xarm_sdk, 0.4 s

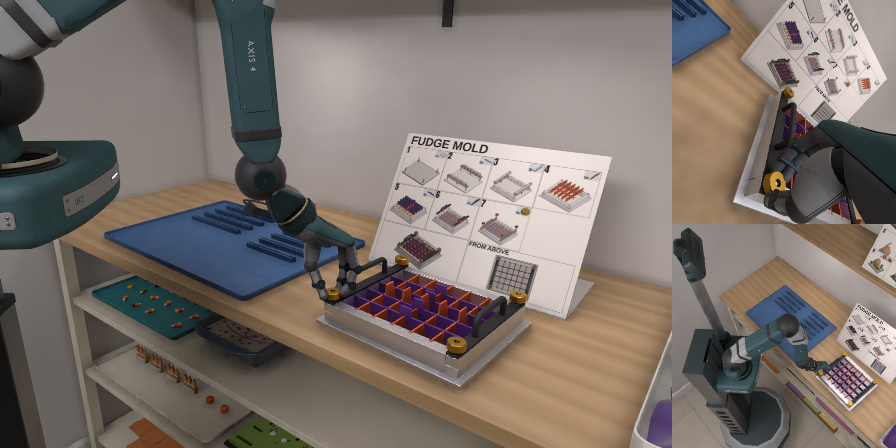R 487 109 915, 7 -14 -99, 91 42 0, 18, tips 13 28 124, 24 61 125, 7 61 125. Base. Camera 437 -696 1309, 6 94 -33, 100 -7 0
arm.set_servo_cartesian([487.3, 109.4, 914.8, -180.0, 8.9, 115.1])
arm.set_gripper_position(160)
arm.move_thumb(13.1, 27.9, 124.0)
arm.move_index(23.5, 60.9, 125.1)
arm.move_middle(7.3, 61.1, 124.7)
base.move(0.0, 0.0, 0.0)

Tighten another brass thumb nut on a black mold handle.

arm.set_servo_cartesian([487.6, 107.6, 914.6, -180.1, -1.1, 100.7])
arm.set_gripper_position(30)
arm.move_thumb(21.0, 65.8, 106.0)
arm.move_index(20.4, 42.2, 117.1)
arm.move_middle(5.3, 42.6, 115.5)
